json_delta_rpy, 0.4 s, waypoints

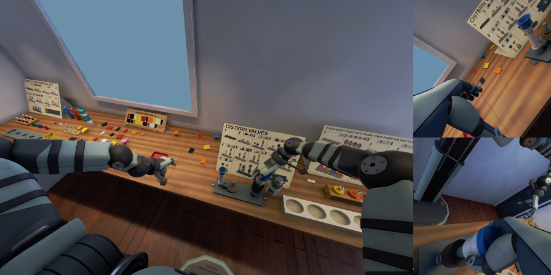R 510 -130 177, 0 0 -100, -56 83 1, 34, tips 12 16 104, 17 63 105, 3 61 105, -11 57 102. L 416 288 192, 0 -1 -100, -100 9 0, 81, tips 13 10 103, 18 -89 104, 3 -89 105, -11 -90 102. Base. Head 16 44. Camera 134 24 750, 69 20 -70, 28 -96 0

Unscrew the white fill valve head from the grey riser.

{"right": {"position": {"x": 0.1, "y": 0.6, "z": 0.9}, "rotation": {"roll": -0.2, "pitch": -0.3, "yaw": -38.6}, "grip": 0.62, "thumb": {"thumb_x": 0.8, "thumb_y": -7.5, "thumb_z": 0.0}, "index": {"index_x": 0.0, "index_y": 6.5, "index_z": 0.0}, "middle": {"middle_x": 0.0, "middle_y": 9.0, "middle_z": 0.0}, "ring": {"ring_x": 0.0, "ring_y": 13.2, "ring_z": 0.0}}, "left": {"position": {"x": 0.1, "y": 0.3, "z": -0.1}}, "base": {"forward": 0.1, "left": 0.2, "turn_left": 0.0}}
